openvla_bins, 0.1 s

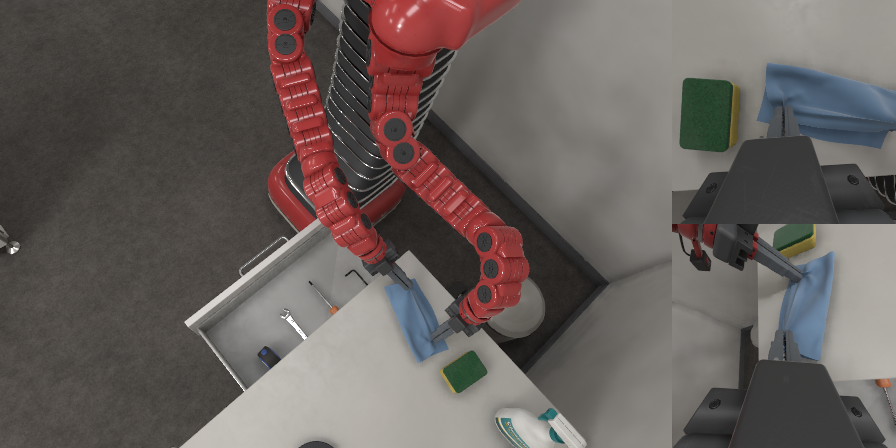R 174 148 1215, 60 59 54, -78 57 25, 2. L 249 278 1213, -41 56 72, -64 -74 20, 2. Camera 1395, 9 -35 -93

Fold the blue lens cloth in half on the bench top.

130 128 133 131 135 129 0 128 128 128 128 128 128 0
